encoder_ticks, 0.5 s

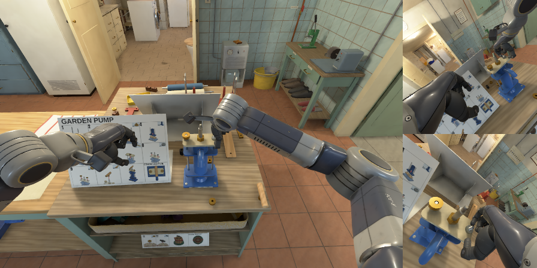R joints 21 75 -76 84 42 -81 57, 592 -50 243, 0 0 -100, 100 3 0, 20, tips 16 20 106, 17 68 107, 6 43 74, -10 40 66, -21 39 59. L joints 76 71 -73 128 60 -65 34, 455 198 331, 26 -18 -95, -93 24 -29, 24, tips 15 -19 124, 15 -74 125, 7 -43 75, -10 -40 66, -22 -39 59. Torso joints 669. Base. Head 0 43. Camera 117 1 716, 73 0 -68, 0 -100 0
2285,2898,1179,2999,2525,1130,2699,20,16,20,106,17,68,107,6,43,74,-10,40,66,-21,39,59,2916,2858,1216,3501,2736,1307,2438,24,15,-19,124,15,-74,125,7,-43,75,-10,-40,66,-22,-39,59,669,0,0,2048,2049,2537

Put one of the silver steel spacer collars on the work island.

2286,2897,1179,2999,2524,1131,2699,17,17,24,107,17,69,108,6,44,74,-10,40,66,-21,39,59,2916,2858,1216,3501,2736,1307,2438,24,15,-20,124,15,-74,125,7,-43,75,-10,-40,66,-21,-39,60,669,0,0,2048,2048,2537
